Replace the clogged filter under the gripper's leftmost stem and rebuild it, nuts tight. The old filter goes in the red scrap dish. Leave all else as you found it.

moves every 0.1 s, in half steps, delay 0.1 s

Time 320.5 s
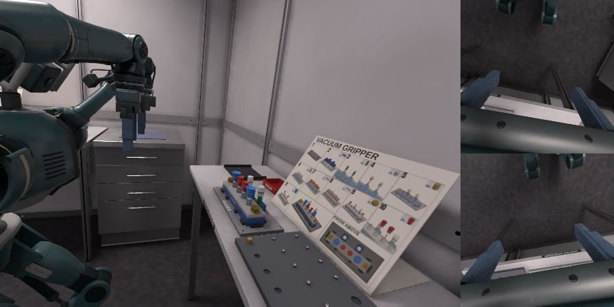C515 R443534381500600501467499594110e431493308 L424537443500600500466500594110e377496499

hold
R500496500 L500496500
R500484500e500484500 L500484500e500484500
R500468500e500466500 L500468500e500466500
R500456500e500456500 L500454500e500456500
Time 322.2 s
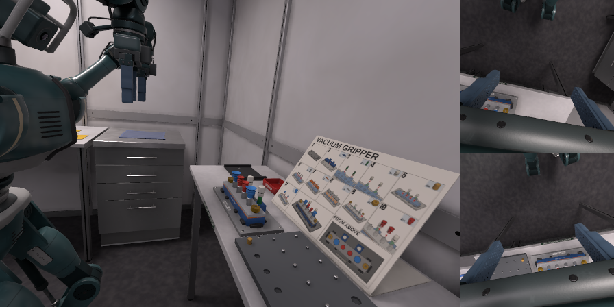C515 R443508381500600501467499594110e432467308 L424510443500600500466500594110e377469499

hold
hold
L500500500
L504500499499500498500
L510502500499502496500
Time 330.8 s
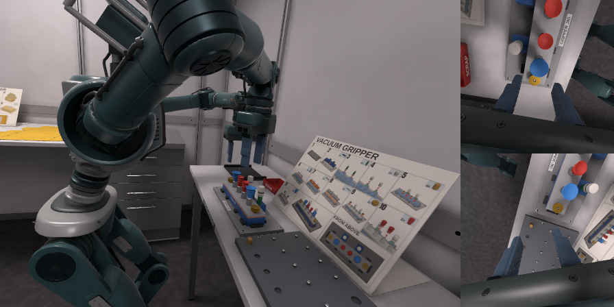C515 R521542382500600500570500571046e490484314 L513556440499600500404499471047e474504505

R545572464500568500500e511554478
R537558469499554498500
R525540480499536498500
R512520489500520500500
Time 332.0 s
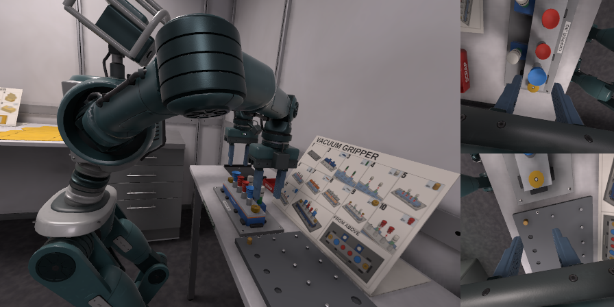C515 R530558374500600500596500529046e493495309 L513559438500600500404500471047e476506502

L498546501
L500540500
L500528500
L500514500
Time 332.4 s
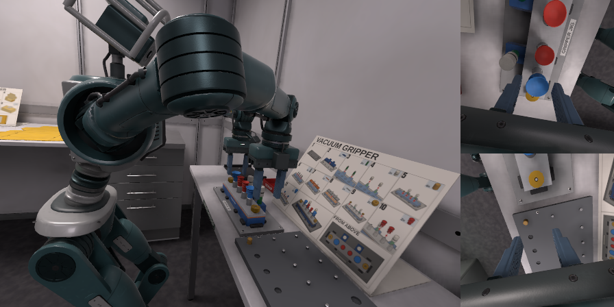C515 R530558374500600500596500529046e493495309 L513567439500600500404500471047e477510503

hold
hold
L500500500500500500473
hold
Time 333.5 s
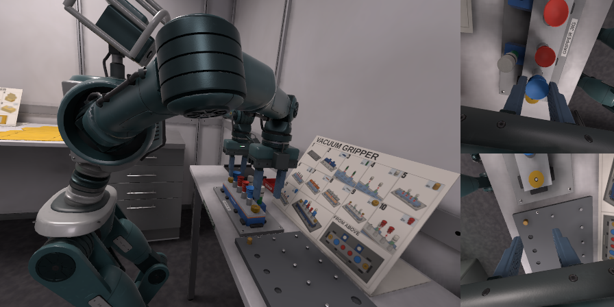C515 R531558374500600500596500529046e493495309 L513568439500600500404500471032e477510503

L500486500
L500486500
L501488502
hold
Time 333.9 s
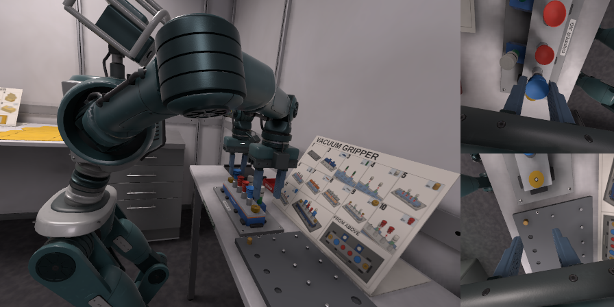C515 R530558374500600500596500529046e493495309 L513565439500600500404500471032e476509503

L500498500
hold
hold
R496502519 L494488516
R492504545 L485476537
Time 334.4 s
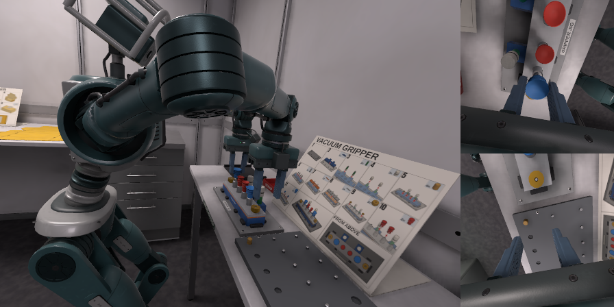C515 R530558375500600500596500529046e494495310 L513564440500600500404500471032e476508504

R486506571499498498500 L472478568
R483508587 L462490592
R481508596500498500500e539472578 L458496604e434496587
R482508593e535474578 L458502604
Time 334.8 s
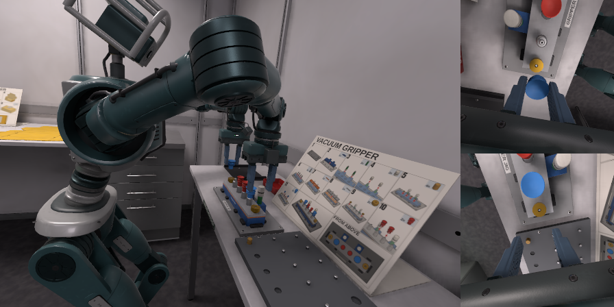C515 R527560393500600499595500531046e502490324 L506561457500600500404500471032e465507520

R485506573502498499500e524484563 L457512603
R491504550 L459526599
R495502525 L464548588
R498500508 L469568575
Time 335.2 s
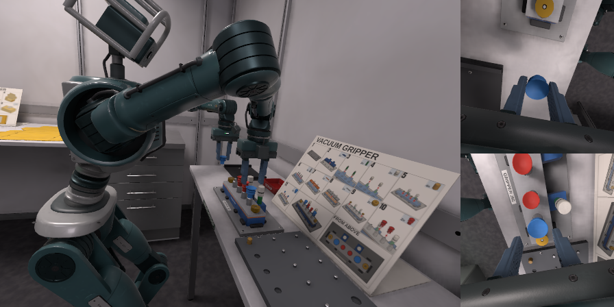C515 R525560405501600500595500532046e505488334 L497567478500600500404500471032e449511535

L478586549500500500500
L488590525
L495570511
L498544504
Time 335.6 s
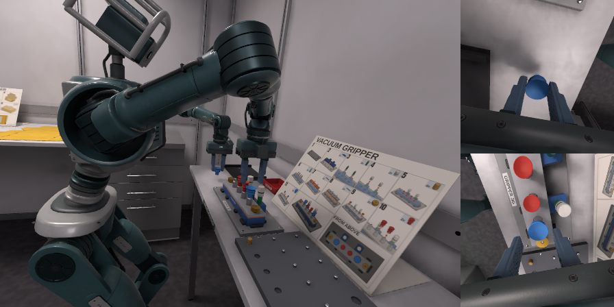C515 R525561405501600500595499531046e505488334 L494583485500600500404500471032e444518539

R500500500 L500522500
hold
hold
R502518503 L502500499500500500514
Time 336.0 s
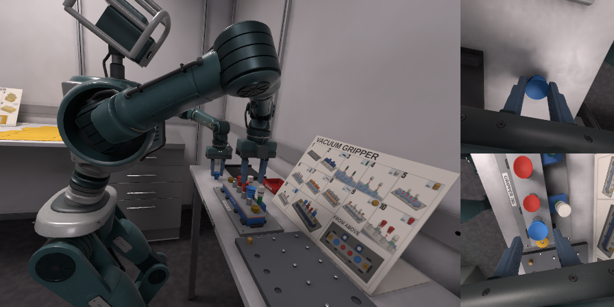C515 R525560405501600500595499531046e505488334 L494586485500600500404500470032e443521539

R503534505
R502538503
R501530502
R500518500
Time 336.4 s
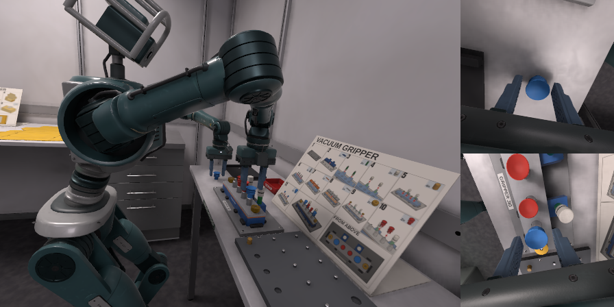C515 R525567406500600500595499531046e507490335 L494586485500600500404500470046e444521539

hold
hold
R498498501500500500473
hold
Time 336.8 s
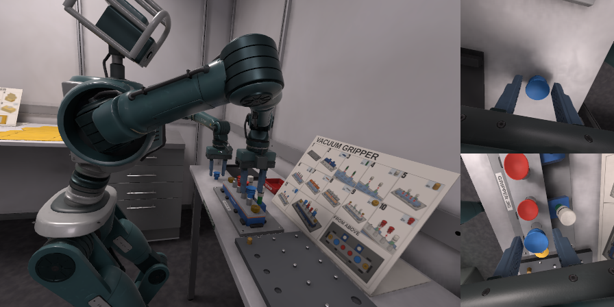C515 R525568406501600500595499531042e508491336 L494586485500600500404500470046e444521539

R500500500
hold
hold
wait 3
R500498500 L500478500
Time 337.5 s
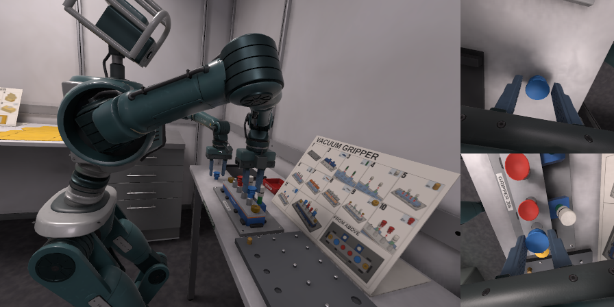C515 R525568406500600500595499531032e508491336 L494586485500600500404500470046e444521539

R500494500 L501454497e497476502
R500490500 L505428489e503462498
R500486500 L509414474e518458487
R502490499 L520418452500498500500e538460474
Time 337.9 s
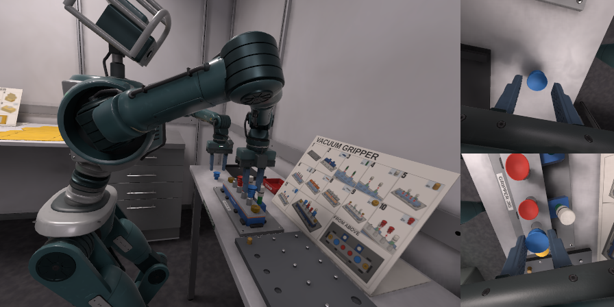C515 R525567406501600500595499531032e507490335 L494575484501600500404500471046e445514538

R502486496 L530432431
R505482482 L534454416
R510476462 L537470406500498500491
R517480430 L537484402
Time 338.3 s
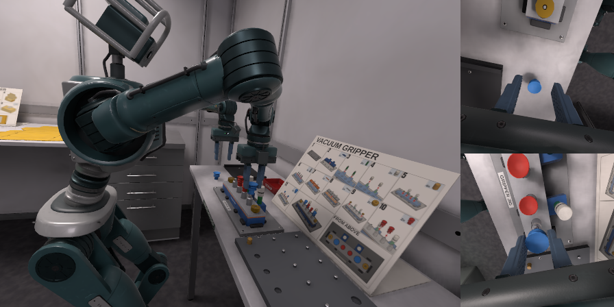C515 R526563403501600500595499531032e505490331 L501562468500600500405500470046e459508526

R524488405499500503500e463512421 L538492401
R528496393e457520418 L538498401
R528498393 L539500402
R528500393e456548423 L538500403
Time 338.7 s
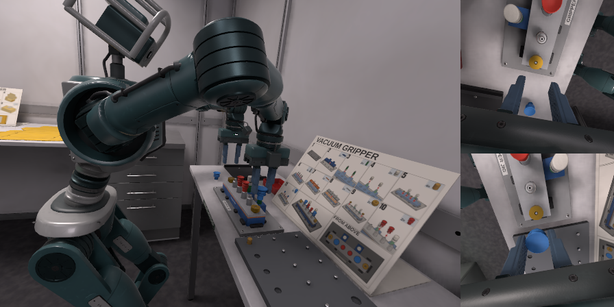C515 R530561386499600500595500531032e499493318 L508561450500600500405500469037e470507513

R529502390 L536500407
R529508390 L531500425
R529514395 L522500448499498498500
R527532401499498498500 L512500475
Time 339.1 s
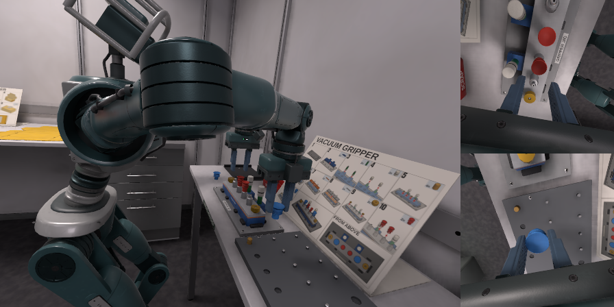C515 R537562359499600500595501531032e487505301 L516561430500600500405500469037e480507493

R523552411
R516572435500500500500 L500500500
R511584463
R504570485e499526496
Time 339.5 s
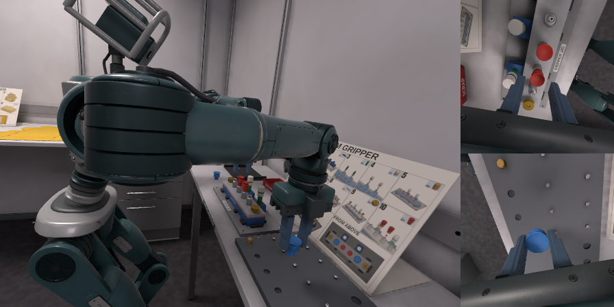C515 R541572343499600500595501532032e482511296 L517561428500600500405500468037e480507492

R502546496e502518499
R500522500e503512501
Re500502500
hold
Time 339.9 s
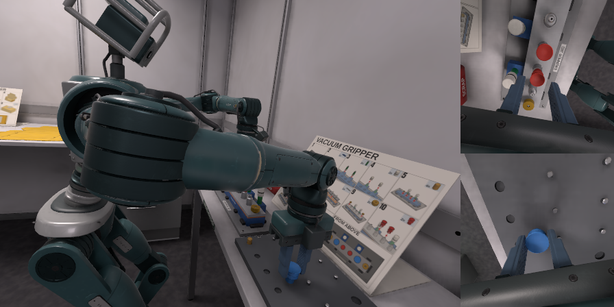C515 R541583341499600500595501532032e483515296 L517561428501600500405500468037e480507492

hold
R500500500500500500514 L500518500
L501536502
L500540500
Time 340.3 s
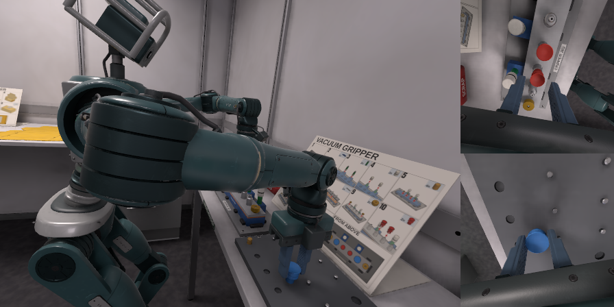C515 R541583341500600500595501532039e483514296 L517563428501600500405500468037e480509492

L500530500
L500516500
L500506500
hold
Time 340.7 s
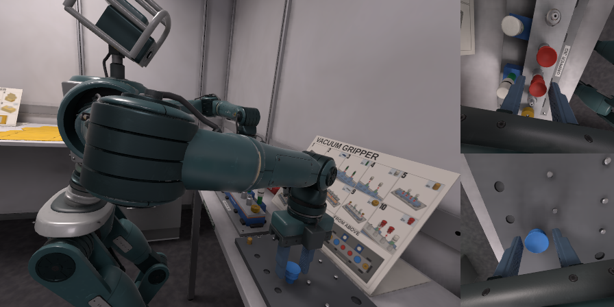C515 R541583341499600500595501532046e483514296 L517568428500600500405500468037e480511493

L500500500500500500473
hold
hold
hold
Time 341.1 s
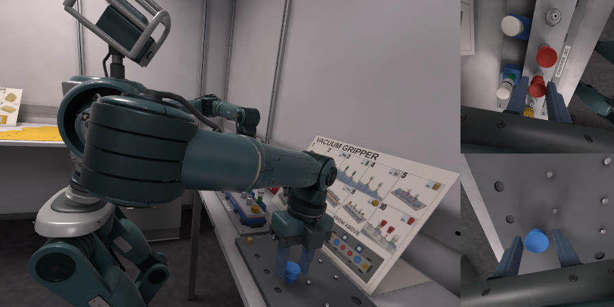C515 R541583341499600500595501532046e483514296 L517568428500600500405500468024e480511493

hold
hold
R500476500 L500496500
R499452503 L500494500
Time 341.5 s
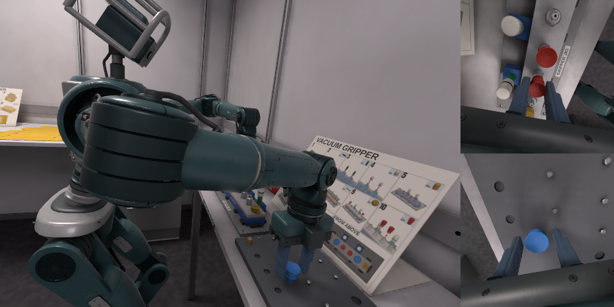C515 R541583341499600500595501532046e483514296 L517568428500600500405500468023e480511493

R495428518 L500490500
R489420537 L500484500
R483430563 L500488500
R478448584 L499488503
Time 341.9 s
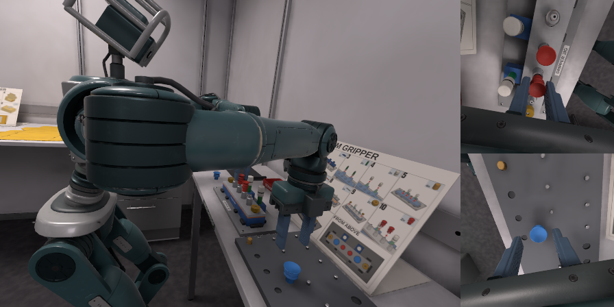C515 R539566349500600500595500532046e484511298 L517566428500600500405500468023e480510493

R474466596 L494480516
R472480600498500501491e545466544 L485474535
R471492603e546460553 L473480563
R472496604 L463490587e460488583
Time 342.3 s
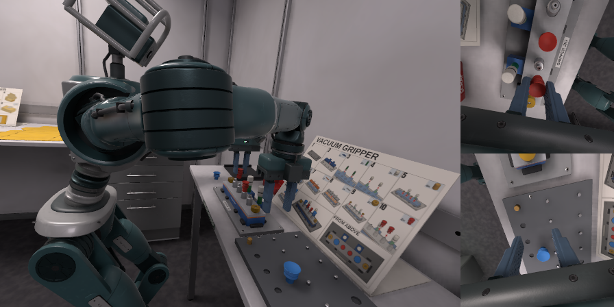C515 R534561368499600499595501532040e491506304 L515562433501600500405501468023e479508496

R473498601 L459498599499500503500
R471500603 L459502602
R471502603 L459516599
R474500603 L461528595
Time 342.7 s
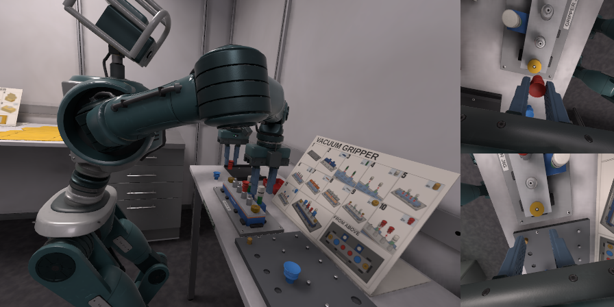C515 R528561393499600499595501532037e504498322 L505563456500600499405500468023e465508520

R474500603 L466550584
R475500598e530482586 L470572569
R480502577e520484571 L480586545
R487500555 L490586524
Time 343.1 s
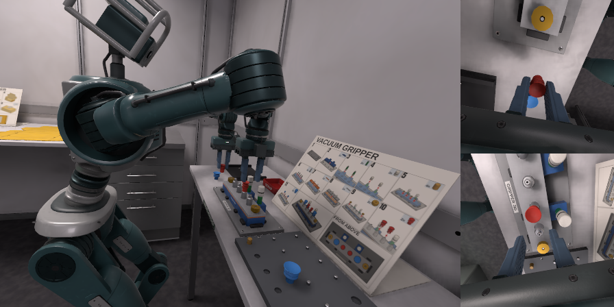C515 R523561413499600499595501532037e511494340 L499577471500600499405500468023e455515531

R492500527 L496568508503500501500
L498544501
L500520500
R500500500
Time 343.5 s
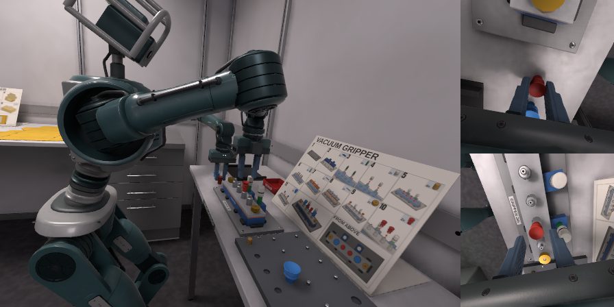C515 R522561417499600500595501532037e511494343 L498587472499600501405500468023e455520531

hold
hold
L500500500
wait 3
R498516501 L500500500500500500514
R497534499
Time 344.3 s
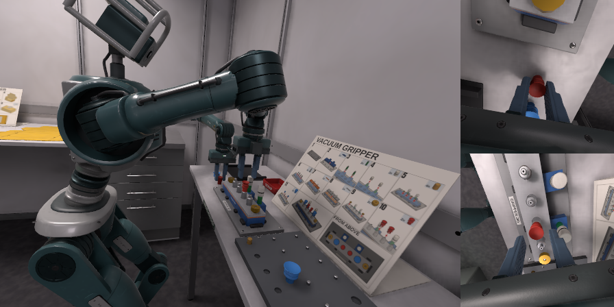C515 R522561417499600500595501532037e512495343 L498587472500600500405500468023e455520531

R497538499
R500530500
R498516501
hold
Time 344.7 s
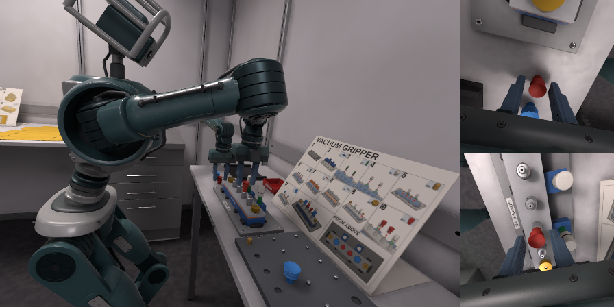C515 R521568417499600500595501532037e513498344 L498587472500600501405500468037e455520531

R500500500
R500500500500500500473
hold
hold
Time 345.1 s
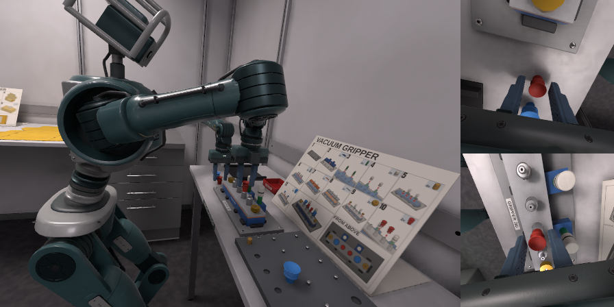C515 R521568417499600500595501532029e513498344 L498587472500600500405500468037e455520531

hold
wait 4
R500496500
R502494499 L500498500500504500500
R502490499 L500484500500526500500
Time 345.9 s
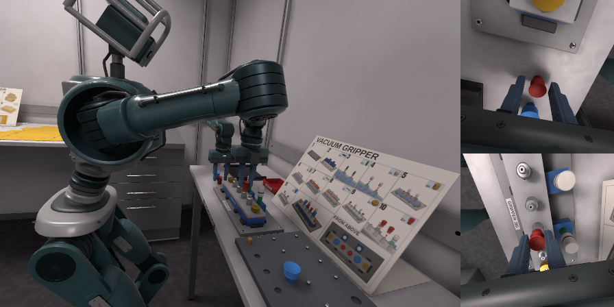C515 R521568417499600500595501532023e513498344 L498587472500600500405500469037e455520531

R500486500 L501466497500552500500
R500488500 L504452495498580501500
R501488497 L506446488498602501500
R505480482 L513450476498614501500
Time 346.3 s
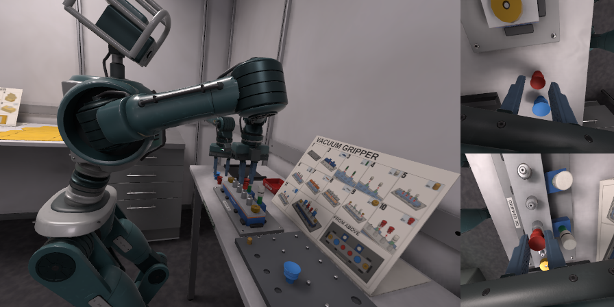C515 R521565417499600500595501532023e512496343 L499577471500600500403500523037e456516531

R508476463 L518460466500616500500
R517480433 L523472455501616502500e537482465
R524488408 L527482445500616500500
R528496396e462510410 L532492437498616501500
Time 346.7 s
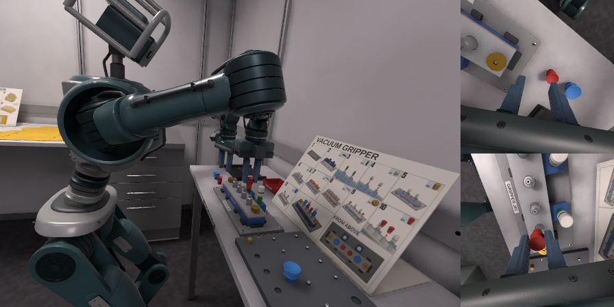C515 R524561406499600500595501532023e510496335 L503571463500600501444500583037e460514526

R528500396 L533498436498610501500
R528500396499500498500 L527502447500590500500
R526502394 L519502460500566500500
R528508396 L510500479500536500500
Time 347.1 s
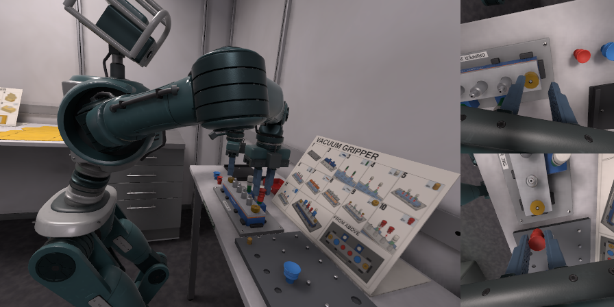C515 R530561383500600500595500532023e501500317 L509571451500600500514500599037e470514515

R527516399
R524534405e455530449
R522554416500500500500e463532460
R517572440e475526474
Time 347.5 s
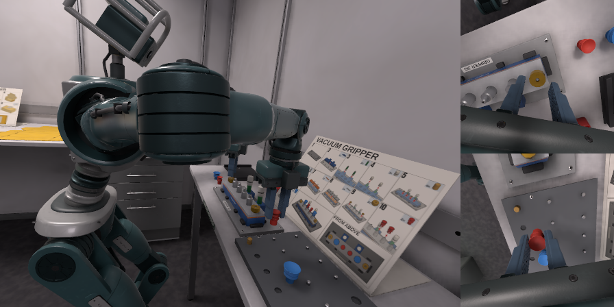C515 R536568360500600500595500532023e489509301 L509571449500600500524500597037e471514513

R509582464
R504566488
R501544497
R500520500
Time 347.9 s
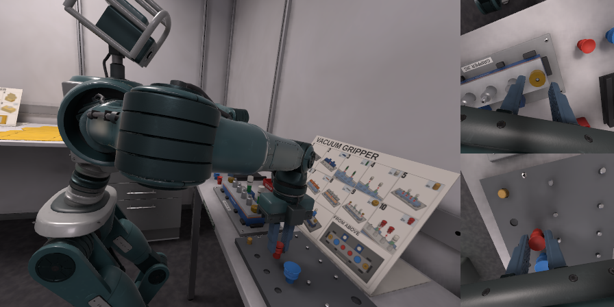C515 R537581355500600500595500532023e488512300 L510571449500600500524500597037e471515513

R500506500
hold
hold
R500500500500500500514
hold
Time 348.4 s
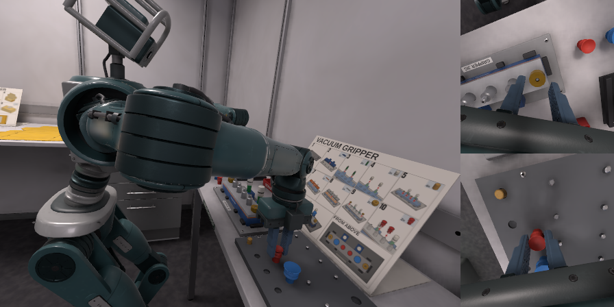C515 R537583355500600500595500532023e488513300 L510571449500600500524500597037e471515513

hold
hold
R500492500500512500500
R500478500500534500500
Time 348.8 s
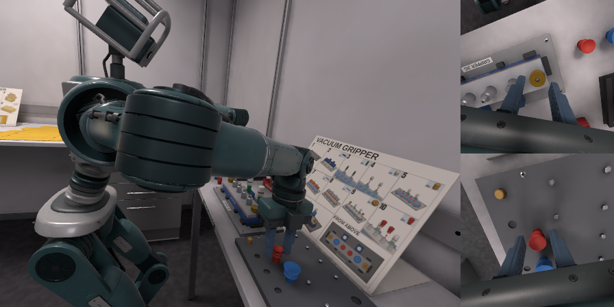C515 R537583355500600500596500529037e488512300 L510571449500600500524500597037e471515513

R499464506500560500500
R498454511500584500500
R496454522500600500500
R491466536498606501500e516478516
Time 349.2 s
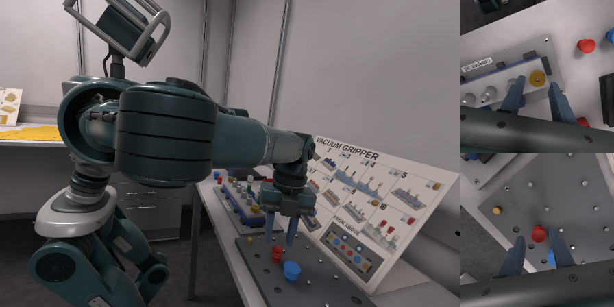C515 R537574357500600500596500472037e488511300 L510571449500600500524500597037e471515513

R488480550498608501500e524474525
R487488558499610498500e529474531
R486494564500610500500 L500500500
R485498566500610500500
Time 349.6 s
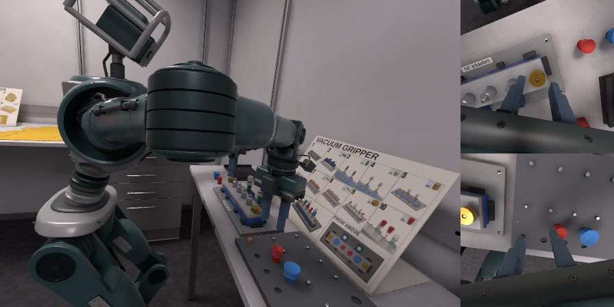C515 R534571368500600500556499417037e492507304 L510571449500600500524500597037e471514513

R485500569500610500500
R483500570500608500500e534474549
R482500569500608500500
R485500566500608500500
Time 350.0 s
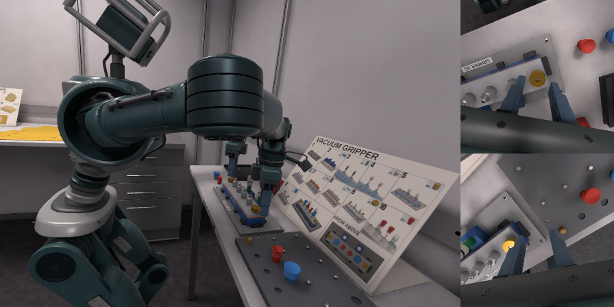C515 R531571383500600500480500402037e499502314 L510571449500600500524500597037e471514513

R488500560500594500500
R490500546500572500500
R493500529501546502500
hold
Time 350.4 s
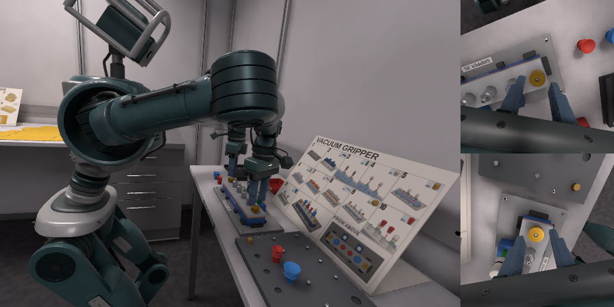C515 R528571394500600500427500432037e505499324 L510571450500600500524500597037e471514513

R501500502500504500500
hold
R500500500
R499508498 L500508500
R501524497 L500524500
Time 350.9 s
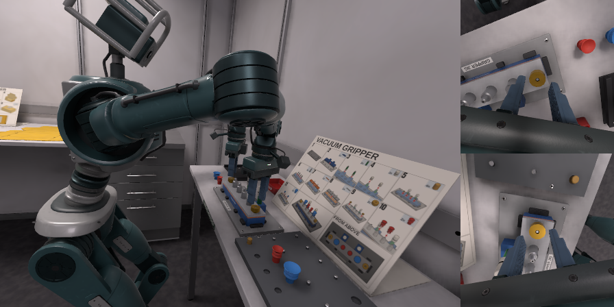C515 R528571395500600500424499435037e506499325 L510571449500600500524500597037e471514513

R502534496 L500534500
R502532499 L500532500
R500522500e503502505 L500522500
hold
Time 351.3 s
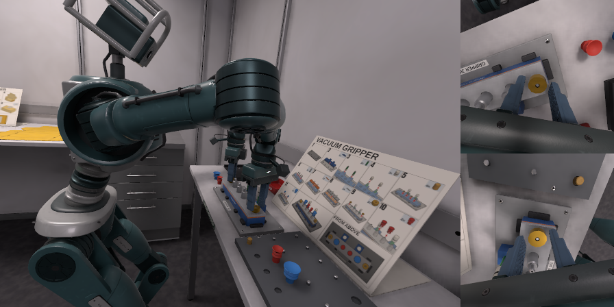C515 R529576394500600500424499435037e507501325 L510576449500600500524500597037e472517513

hold
hold
R500500500500500500480 L500500500500500500480
hold
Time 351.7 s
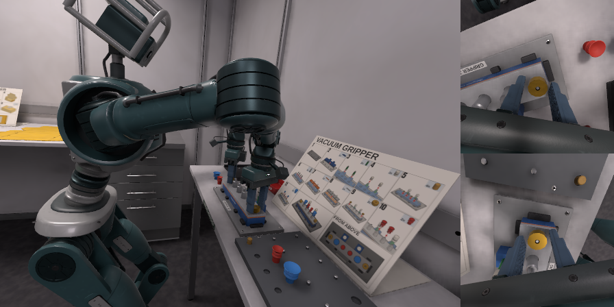C515 R528578394500600500424500435037e507501326 L510578449500600500524500597037e472518513

hold
hold
hold
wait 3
R500500500502454499500 L500500500500454500500
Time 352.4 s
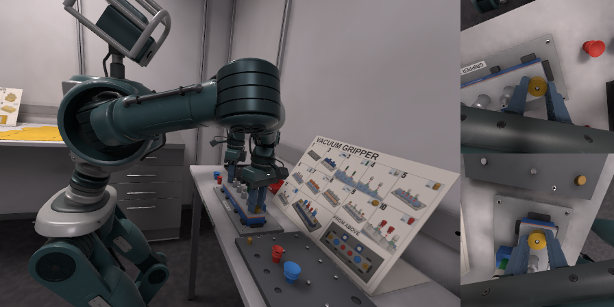C515 R528578394500600500424500435025e507501326 L510578450500600500523500597026e472518513

R500500500503408501500 L500500500501406497500
R500500500503388501500 L500500500501386497500
R500500500503386501500e499506496 L500500500502384499500e500492500
R500500500503386501500 L500500500502384499500
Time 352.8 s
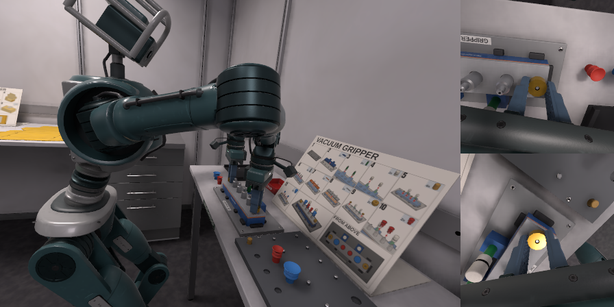C515 R528578394500600499477499403025e507503325 L510578450500600500460500592026e472518513

R500500500503386501500 L500500500502384499500
R500500500504386502500 L500498500502384499500
R500500500504386502500e498504494 L500498500502384499500
R500500500504386502500 L500498500503384498500
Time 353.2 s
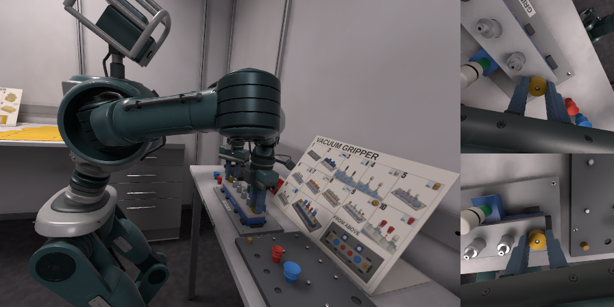C515 R528578394500600499557500418025e507504325 L510578450500600500405500530025e471517513

R500500500503386501500 L500498500503384498500
R500500500504386502500 L500498500502384499500
R500500500502386503500e499504498 L500498500502384499500e503490498
R500500500501386502500 L500498500502384499500
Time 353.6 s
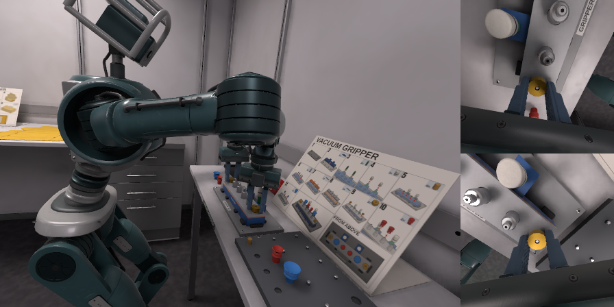C515 R528578394500600500597500478025e507505324 L509578450500600500409500458025e472517513

R500498500501386502500 L500498500502384499500
R500498500501386502500 L500498500503384498500
R500498500501386502500e501502502 L500498500503384498500
R500498500502386503500 L501498502503384498500
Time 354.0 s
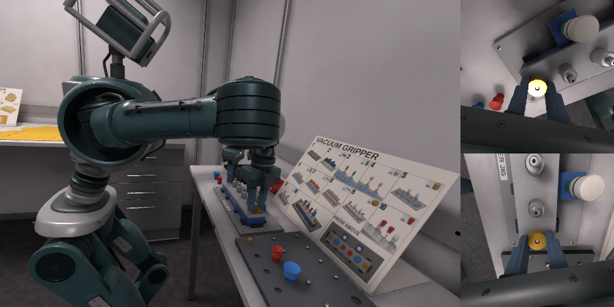C515 R528578394500600499582500557025e507507324 L509577449499600500472499404025e472516513

R500498500502386503500 L501498502503386498500
R500498500501386502500 L501498502503384498500
R500498500501386502500e500500500 L501498502503384498500e502488496
R500498500501386502500 L501498502503384498500
